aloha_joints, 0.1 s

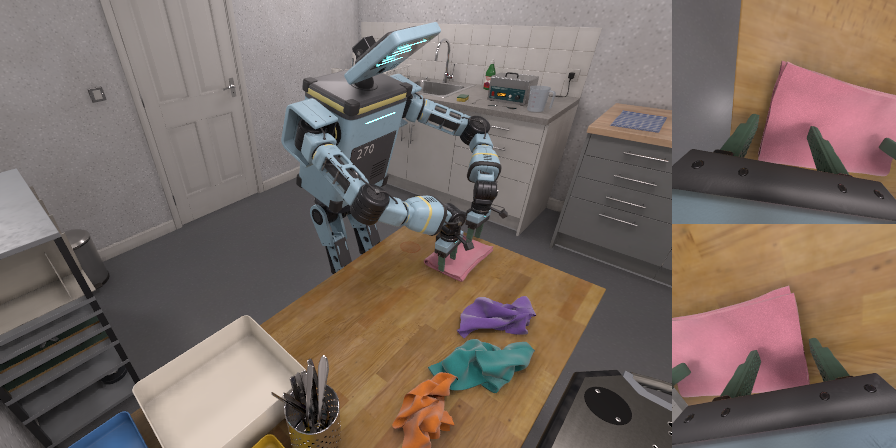R joints 81 14 -98 75 74 -66 66, 471 -28 790, 0 11 -99, -1 -99 -11, 68. L joints 83 34 -102 87 77 -61 56, 470 173 789, 0 -11 -99, 0 -99 11, 68. Torso joints 492. Base. Camera 941 -1040 1651, -60 58 -54, 71 70 -4
[1.450, 0.599, -1.773, 1.512, 1.338, -1.072, 0.981, 0.62, 1.408, 0.241, -1.712, 1.314, 1.285, -1.157, 1.144, 0.62, 0.492, 0.000, 0.000, 0.000]

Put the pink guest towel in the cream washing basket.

[1.435, 0.590, -1.774, 1.492, 1.332, -1.060, 0.973, 0.62, 1.395, 0.232, -1.714, 1.291, 1.280, -1.146, 1.133, 0.62, 0.492, 0.000, 0.000, 0.000]
